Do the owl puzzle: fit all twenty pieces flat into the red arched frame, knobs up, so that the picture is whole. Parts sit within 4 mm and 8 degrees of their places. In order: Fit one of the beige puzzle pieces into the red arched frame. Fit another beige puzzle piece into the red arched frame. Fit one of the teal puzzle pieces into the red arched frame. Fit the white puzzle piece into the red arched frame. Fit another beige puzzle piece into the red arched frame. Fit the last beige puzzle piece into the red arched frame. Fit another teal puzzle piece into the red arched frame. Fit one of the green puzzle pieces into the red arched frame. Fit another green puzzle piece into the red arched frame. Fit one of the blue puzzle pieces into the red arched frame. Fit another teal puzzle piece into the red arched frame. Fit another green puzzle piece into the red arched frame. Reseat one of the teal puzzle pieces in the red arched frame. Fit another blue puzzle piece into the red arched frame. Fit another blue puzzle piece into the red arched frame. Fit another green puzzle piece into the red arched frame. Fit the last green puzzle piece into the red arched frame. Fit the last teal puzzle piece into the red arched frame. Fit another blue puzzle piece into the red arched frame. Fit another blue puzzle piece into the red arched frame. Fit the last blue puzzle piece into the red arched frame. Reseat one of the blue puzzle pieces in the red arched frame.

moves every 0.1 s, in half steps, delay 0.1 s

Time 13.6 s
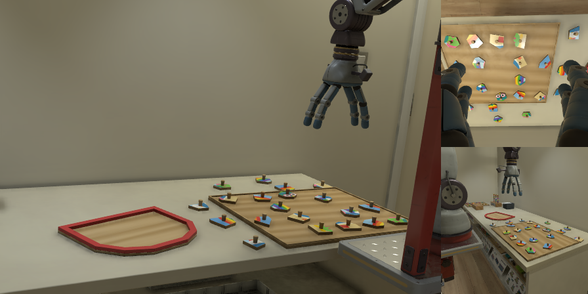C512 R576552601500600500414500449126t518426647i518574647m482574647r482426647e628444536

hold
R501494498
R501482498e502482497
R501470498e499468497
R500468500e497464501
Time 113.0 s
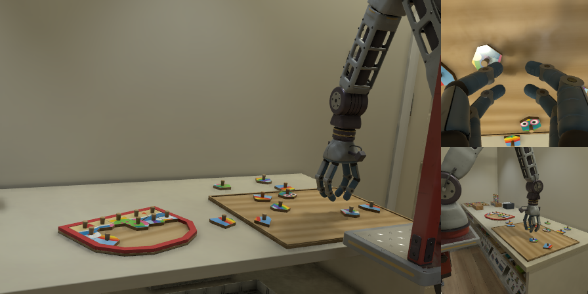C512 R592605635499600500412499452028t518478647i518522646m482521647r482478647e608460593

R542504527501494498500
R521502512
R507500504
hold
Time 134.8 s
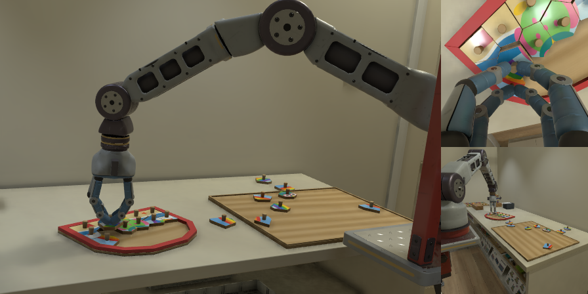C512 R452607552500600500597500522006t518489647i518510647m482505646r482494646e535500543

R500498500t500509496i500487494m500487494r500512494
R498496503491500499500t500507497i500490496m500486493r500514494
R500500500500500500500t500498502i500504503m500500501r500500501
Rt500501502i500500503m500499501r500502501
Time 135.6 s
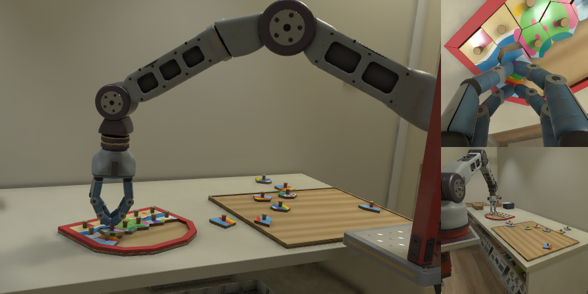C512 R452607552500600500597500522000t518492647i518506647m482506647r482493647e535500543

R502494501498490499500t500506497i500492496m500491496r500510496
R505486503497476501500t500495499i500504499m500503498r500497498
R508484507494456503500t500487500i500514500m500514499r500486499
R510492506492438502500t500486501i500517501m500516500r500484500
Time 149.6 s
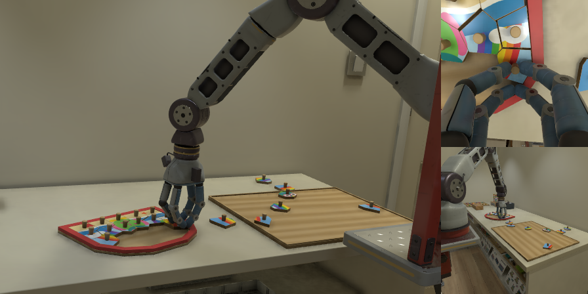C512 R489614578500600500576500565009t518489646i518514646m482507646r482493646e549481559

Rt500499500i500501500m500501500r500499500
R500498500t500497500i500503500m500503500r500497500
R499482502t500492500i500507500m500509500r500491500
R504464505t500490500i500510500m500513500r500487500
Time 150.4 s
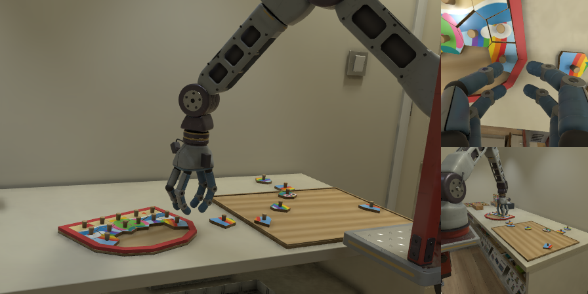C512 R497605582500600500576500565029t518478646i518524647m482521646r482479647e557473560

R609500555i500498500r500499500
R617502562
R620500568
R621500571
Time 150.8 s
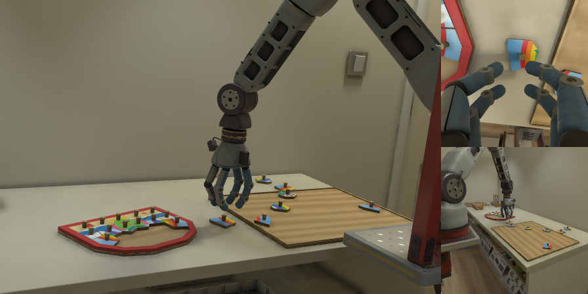C512 R521605595499600499576501565028t518478646i518522647m482522646r482478647e569465568

R621500571
R620500568
R618498567
R619494566
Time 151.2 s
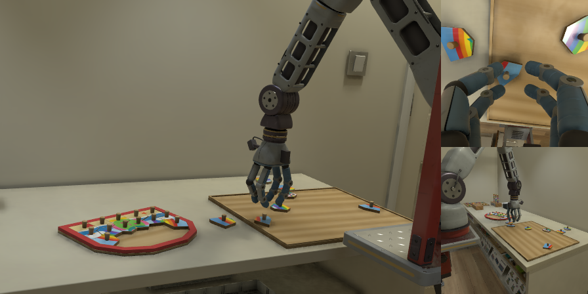C512 R543605607499600499576501565028t518478646i518522647m482522646r482478647e579462575

R622494565
R623496563
R623498563501502498500
R624498566
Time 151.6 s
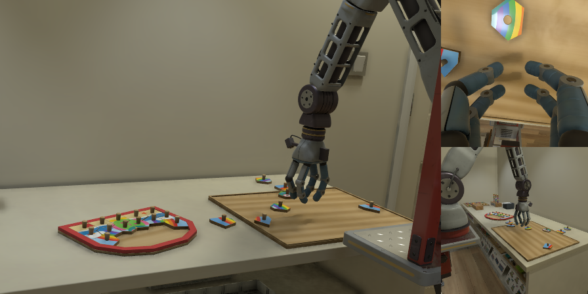C512 R572604622499600499576501565028t518478646i518522647m482522646r482478647e597458585

R622502569
R621506571
R622506569
R621506567
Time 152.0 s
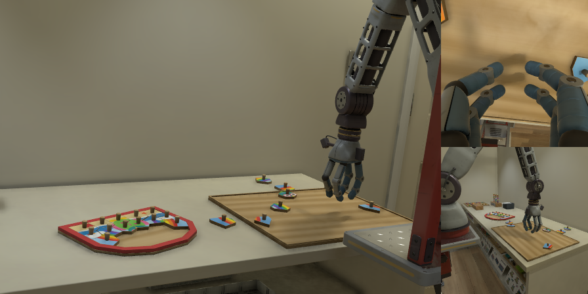C512 R598604637499600499576501564028t518478646i518522647m482522646r482478647e612459593

R612506559
R596508550
R571506537
R546504525
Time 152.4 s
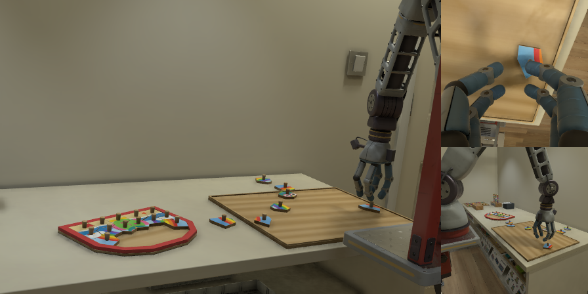C512 R618606647499600499576501564028t518478646i518522647m482522646r482478647e624462599

R522500513
hold
hold
hold
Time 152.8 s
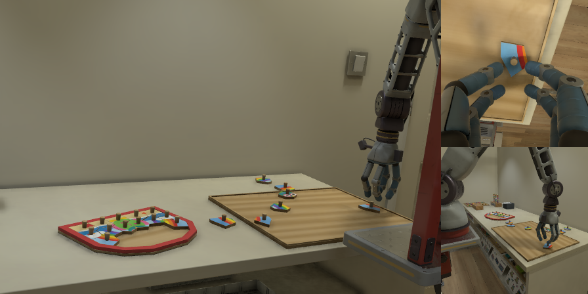C512 R621606648500600500576500565028t518478646i518522647m482522646r482478647e625462600

R498516499t500502500i500496500m500498500r500504500
R501532498t500504500i500495500m500496500r500505500
R501536498i500495500r500505500
R503524499t500504501i500495500m500496501r500505500
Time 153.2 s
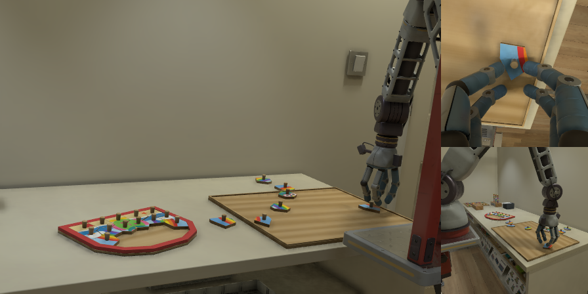C512 R621611648500600500576500565020t518481646i518518647m482519646r482482647e625465603

R502516501t500504501i500495500m500496501r500505500
R501508503t500504500i500495500m500496500r500505500
Rt500506500i500495500m500494500r500505500
R500500500t500506500i500495500m500494500r500505500
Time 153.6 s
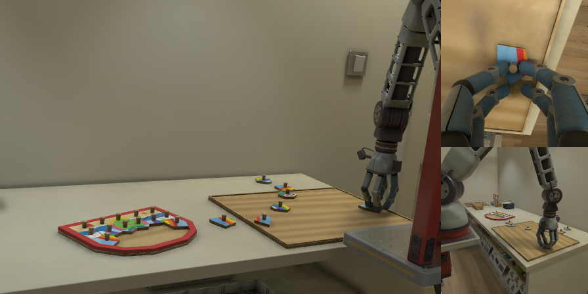C512 R621613648500600500576500564010t518486647i518513647m482515647r482488647e625467605

Rt500503500i500495500m500495500r500505500
Rt500499500i500499500m500494500r500505500
Rt500499499m500494500r500505500
Ri500500499m500494500r500504500
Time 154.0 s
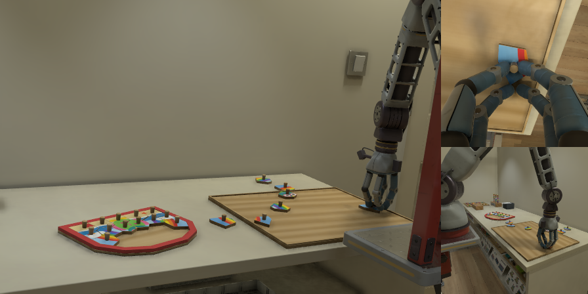C512 R621613648500600500576500564010t518486647i518512648m482508647r482493647e625467605

Rt500507498i500491497m500495498r500505498
R500498500t500511496i500486494m500490494r500510494
R500482500t500513495i500482492m500487492r500514492
R497464498
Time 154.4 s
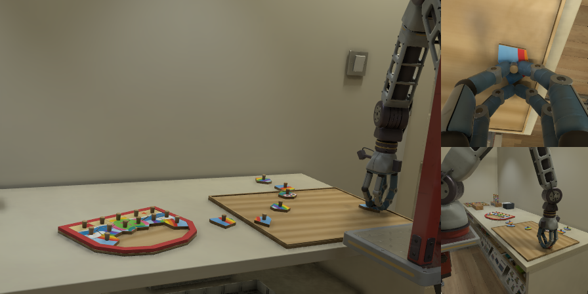C512 R621612648500600500576500564006t518489647i518511647m482506646r482495646e625466604

R480454486500498500500
R458458473500494500500
R435474457500490500500
R418492447500486500500
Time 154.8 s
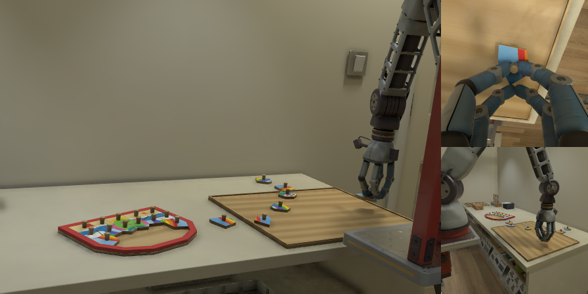C512 R613604643500600500574500567006t518489647i518511647m482506646r482495646e621460596

R404500434500484500500
R398500426500482500500
R395502422499482502500
R396504420497482501500
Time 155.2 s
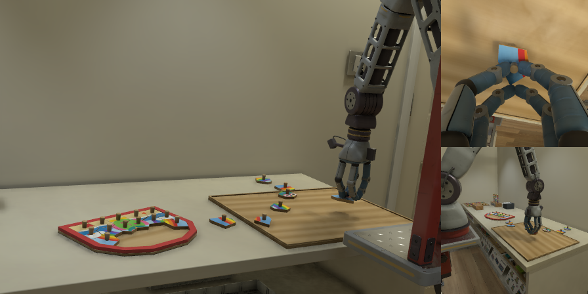C512 R592604629500600500565499576006t518489647i518511647m482506646r482495646e608457589

R394504424499482502500
R391500424499482502500
R393498425499482502500
R392496423500482500500
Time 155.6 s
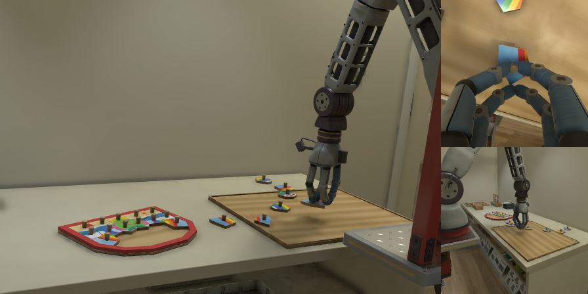C512 R570604613501600500554500584006t518489647i518511647m482506646r482495646e595456580

R390500423499482502500
R385502423499482502500
R385504423499482502500
R387504420499482502500
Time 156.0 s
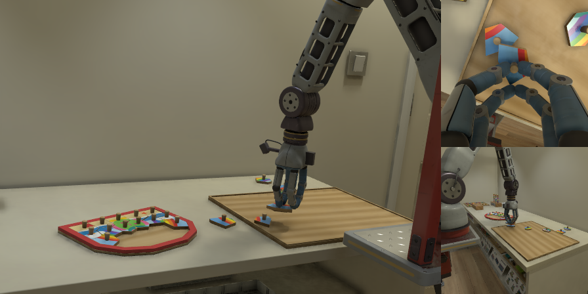C512 R547604597501600501543499590006t518489647i518511647m482506646r482495646e581458570

R391502422497482501500
R392500423499482502500
R390502423499482502500
R387502424499482502500
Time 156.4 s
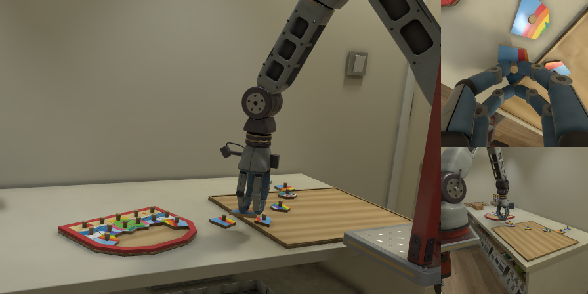C512 R527604582501600500532499595006t518489647i518511647m482506646r482495646e572461562

R388504427497482501500
R390502426499482502500
R389502425499482502500
R388500422500482500500
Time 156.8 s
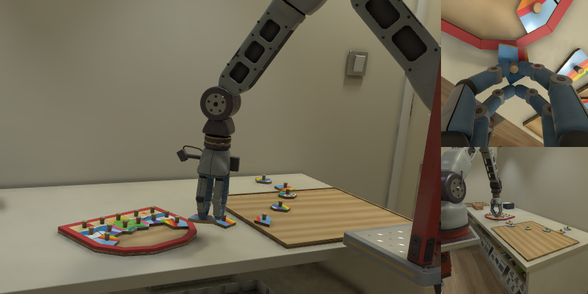C512 R500605565501600500518500598006t518489647i518511647m482506646r482495646e558469550

R391504424500482500500
R398506426499482502500
R407508433499484502500
R418510442499486502500
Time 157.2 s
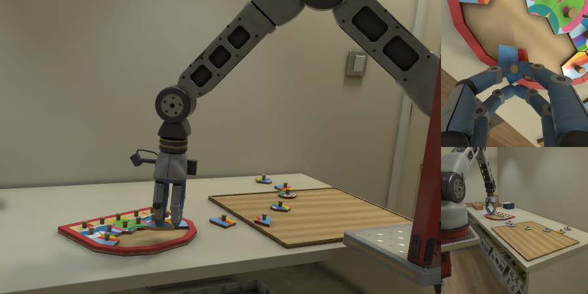C512 R481606551501600500507500600006t518489647i518511647m482506646r482495646e549477544

R439508457499490502500
R459506471499492502500
R480502486
R494502494
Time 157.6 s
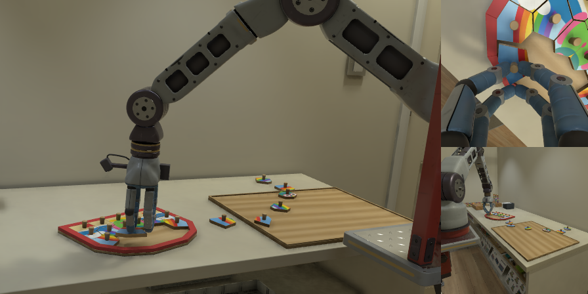C512 R469607543501600500499500600006t518489647i518511647m482506646r482495646e542486538

hold
hold
R503510502500496500500
R506518506500492500500
R505522503
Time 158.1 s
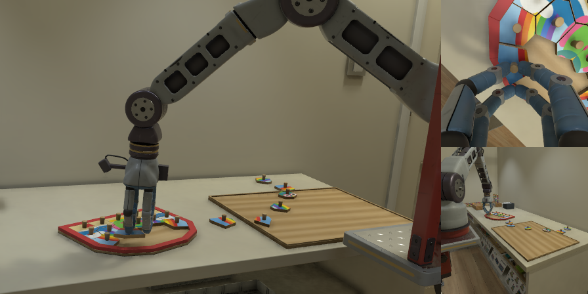C512 R469609543500600500497500600006t518489647i518511647m482506646r482495646e542486538

R502518501
R501516498
R500512500
R498508496
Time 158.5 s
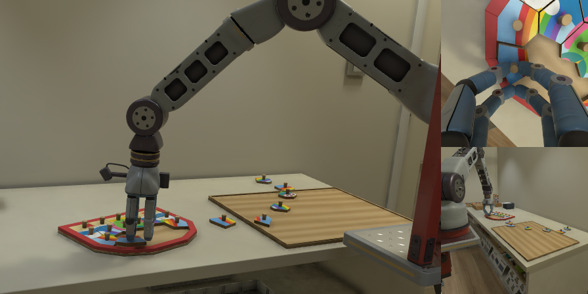C512 R470612543500600500496500600006t518489647i518511647m482506646r482495646e541488538

R495506492
R497504494
hold
hold
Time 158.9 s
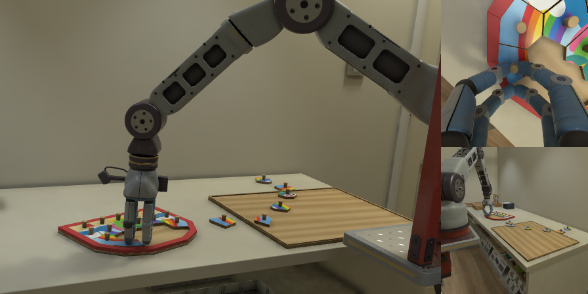C512 R469613542500600500496500600006t518489647i518511647m482506646r482495646e540489538

Rt500508497i500487495m500491496r500510496
Rt500503499i500495499m500497499r500503499
Rt500499500i500501500m500501500r500499500
hold
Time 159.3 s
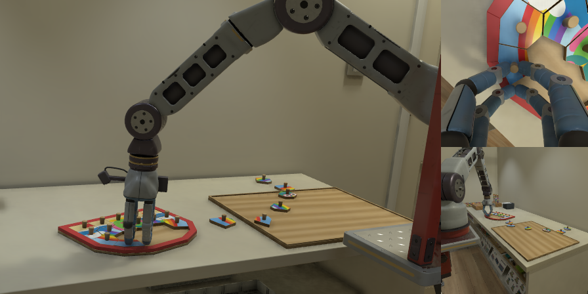C512 R469613542500600500496500600009t518488647i518513648m482507646r482494646e540489538

Rt500499500r500499500
R500498500i500500499m500501500
R502484501t500497500i500503500m500503500r500497500
R504468505t500493499i500507499m500509500r500491500
R511456520t500490499i500509499m500512500r500487500
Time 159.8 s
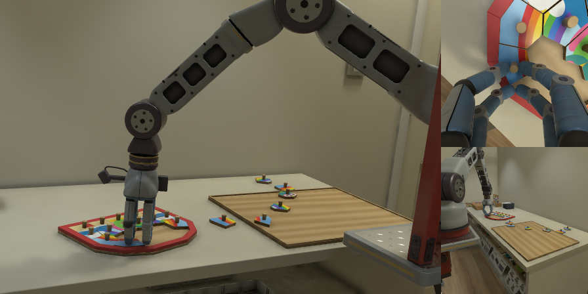C512 R469612542500600500496500600011t518486647i518513647m482509646r482493646e541488538

R520456542500498500500t500493500i500507500m500511501r500488501
R531472569t500497500m500507500
R541490592500498500500r500496500
R550502608500496500500
